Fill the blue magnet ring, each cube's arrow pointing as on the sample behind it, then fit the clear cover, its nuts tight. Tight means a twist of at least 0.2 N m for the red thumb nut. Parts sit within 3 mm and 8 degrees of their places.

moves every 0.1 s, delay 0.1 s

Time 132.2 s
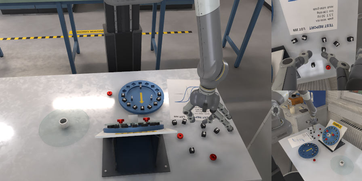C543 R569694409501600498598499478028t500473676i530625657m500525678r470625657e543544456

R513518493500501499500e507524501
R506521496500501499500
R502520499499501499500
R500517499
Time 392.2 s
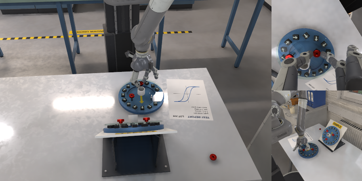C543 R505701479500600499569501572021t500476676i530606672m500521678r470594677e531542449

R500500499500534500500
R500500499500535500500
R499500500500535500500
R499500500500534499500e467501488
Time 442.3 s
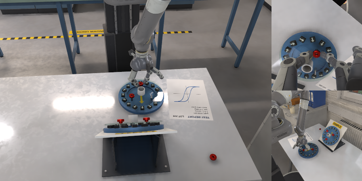C543 R505702480500600498588501547021t500476675i530614665m500520678r470614665e525543446

R499499500500545500500t500511497i500492505m500483494r500492505
R499499500500545500500i500492505r500492505
R499499500500545499500t500510497i500492505m500483494r500492505
R499499500500542499500i500492505m500484495r500492504e459503491
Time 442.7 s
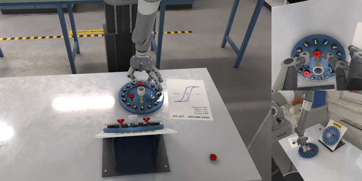C543 R505702480498600498598501480021t500476676i530605671m500521678r470605672e510543441

R500499500500526500500t500509497i500493504m500486495e474502495
R500499500500509500500t500508497m500487495e490500499
Rt500507498m500488496r500496502
Rt500506498m500489496
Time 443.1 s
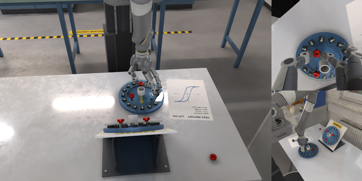C543 R506702480498600499586501450021t500476676i530598676m500521678r470598675e499544438

Ri500499500r500497501
hold
Rt500503499m500495498
Rt500501500i500501500m500499500r500501500
Rt500499500m500501500
Rt500497500m500502500r500501500
Rt500496500m500504500
Rt500496500
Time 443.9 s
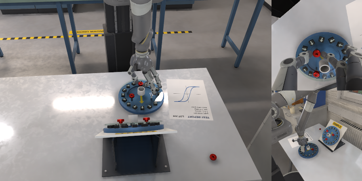C543 R506701480498600499587501450026t500474676i530597676m500523678r470595676e499544439

Ri500506496m500504500r500507496
Ri500515491r500517491
Ri500520487r500519489
Ri500516489r500517489
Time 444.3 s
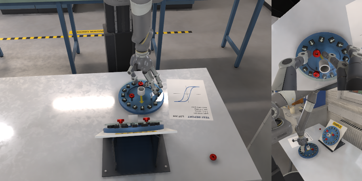C543 R506701480498600499587501450033t500470676i530606671m500527678r470606671e499544439

R500500500500490500500i500513490r500511492
R500501500500471500500i500509493r500510492
R500501500500459500500r500507494
R500500500500456500500i500503497
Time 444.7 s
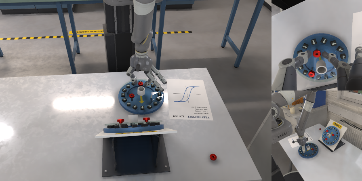C543 R505702480499600498597501477034t500470676i530623659m500528678r470621660e504543439

R500499500500455500500i500501499e535498510
R500500500500455501500e535499512
R500500500500456501500e536501514
R501500500500456500500
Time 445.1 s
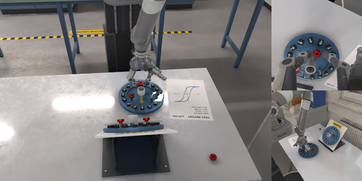C543 R505702479500600498589501545034t500470676i530625657m500528678r470624657e519543444

R501499499500466500500
R500500500500485501500
hold
hold
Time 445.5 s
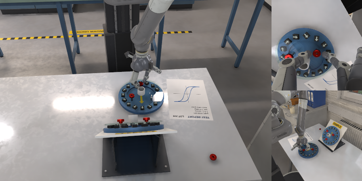C543 R505702479500600499565501576034t500470676i530625657m500528678r470624657e530543449

Rt500505500m500495500
Rt500506500m500494500
hold
Rt500504499m500495499
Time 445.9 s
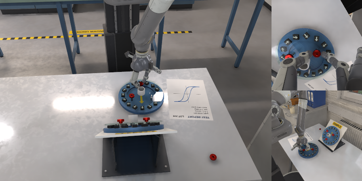C543 R505702479500600498565501576026t500474676i530625657m500523678r470624657e531543449

Rt500508497i500494505m500487495r500497502
Rt500512496i500493506m500482493r500492506
R499500500500503500500t500510496i500493506m500484494r500492506
R499500500499519500500t500510497i500492506r500492506
R499500500499536500500i500492506r500492506
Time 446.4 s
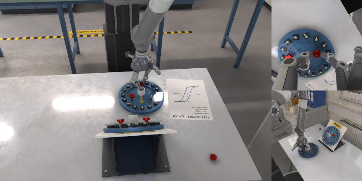C543 R505702479500600498567501575021t500477675i530619662m500521678r470618662e530543449

R499499500500544499500i500492506r500492505
R500499500500545499500i500492505r500492505e459498485
R500499500500545500500t500509497i500492505m500485495r500492505e461499487
R500499500500544500500i500492505m500486495r500492505
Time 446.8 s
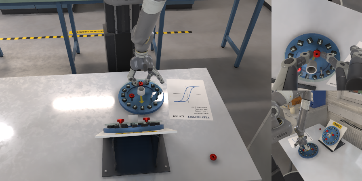C543 R505702480499600498598501522021t500477676i530610669m500521678r470609669e517543443

R500499500500544499500t500508497i500492505r500492505
R500499500500541499500i500494503m500487495r500492504
R500499501501525499500i500497501m500487496r500494503
R500499501501508500500i500498500
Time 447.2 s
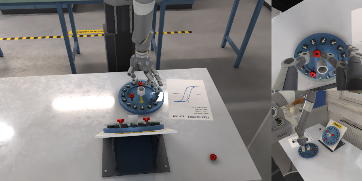C543 R505702480498600499590501457021t500477676i530600674m500521678r470599674e502544439

R500499500500501500500i500497501r500497501
Rt500507498i500496502m500488496
hold
Rt500505498m500491497
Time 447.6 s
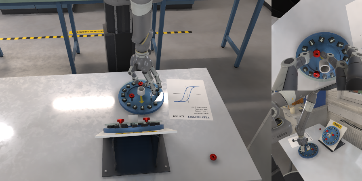C543 R505702480498600499587501450021t500477676i530597675m500521678r470595676e499544438

Rt500502499i500501499m500497499
Rt500499500i500502499m500501500r500501500
Rt500498500m500502500
Rt500497500m500503500
Rt500496500m500504500
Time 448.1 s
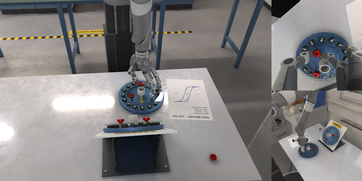C543 R505701480498600499587501450025t500475676i530597675m500523678r470595676e499544439

hold
Ri500513492r500514492
Ri500518489r500519489
Rt500499500i500519488r500519488
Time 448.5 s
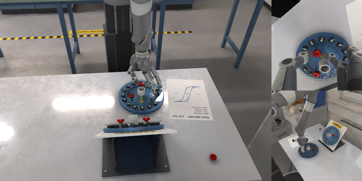C543 R505701480498600499587501450032t500471676i530603672m500527678r470601673e499544439

R500500500500497500500i500516489r500517488
R500500501500481500500r500512491
R500500501500464500500i500507495e528498506
R501500501500456500500r500504497e533498508
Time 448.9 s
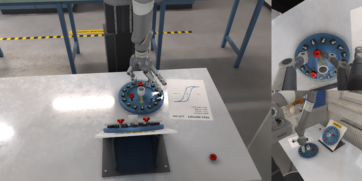C543 R505701480499600499595501469033t500471676i530622660m500527678r470622659e502543439

R500500500500455500500i500502498e536498510
R500501499500455500500e538499512
R500501500500456501500e537501513
R500500500499456501500i500503497e536502515
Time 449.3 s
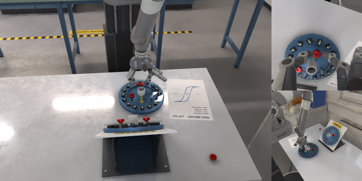C543 R505702480500600498593500537033t500471676i530622659m500527678r470624658e517543443

R500500500499459500500r500501499e534502515
R500500500500475500500i500504496
hold
hold
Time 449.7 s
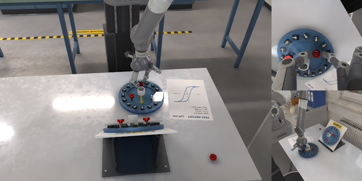C543 R505702479501600498565501576033t500471676i530622659m500527678r470624658e530543448

hold
Rt500504500i500503497m500495500
R500500500500500500500t500505500m500494500
Rt500505500
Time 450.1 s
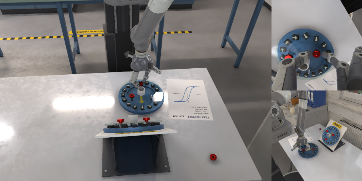C543 R505702479501600498565501576030t500472676i530622660m500525678r470623658e530543449

Ri500503497m500496499
Rt500508497i500501499m500487495r500499501
Rt500514495i500497503m500478491r500495505
R500500500500503500500i500493505r500491507
R500499500500519500500i500492506m500480493r500491507
R500499500500536500500t500512496i500492506m500482493r500492506
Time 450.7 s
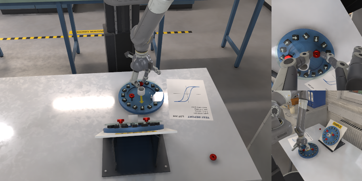C543 R505702479501600498567501575021t500476676i530618663m500520678r470618663e530544448

R499499501500544500500i500492505m500483494r500492505
R499499501500545500500t500511496i500492505m500484494r500492505
R500499500500545500500r500492505e462500487
R500499500500545500500t500509497i500494504m500485495r500492505e460501488
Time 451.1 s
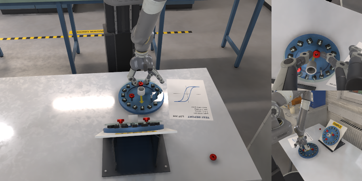C543 R505702480499600498597501522021t500476676i530607670m500521678r470608669e517543443

R500499500500544499500i500494503m500486495r500493504
R500499500500541499500i500496502
R500499500500525500500t500508497
R500499500500508500500i500497501m500487495r500497501
